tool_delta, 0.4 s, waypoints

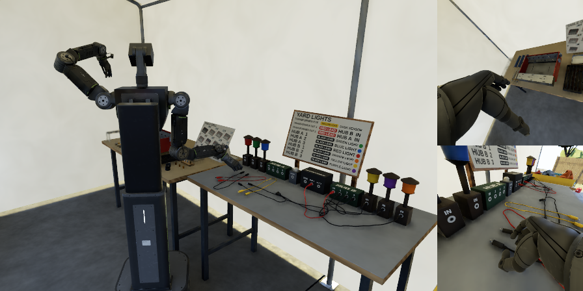R 132 713 1866, 39 83 40, 72 0 -70, 15, tips 15 20 91, 14 59 91, 5 36 63, -8 34 55, -18 33 50. L -753 105 2053, 0 100 0, 6 0 -100, 81, tips 13 10 103, 18 -89 104, 3 -90 105, -11 -90 102, -24 -88 86. Base. Camera 1570, 0 28 96, 100 0 0

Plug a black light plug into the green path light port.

R507514529495500507500m500500500r500500500l500500499 L500500500500500500500 B500500500
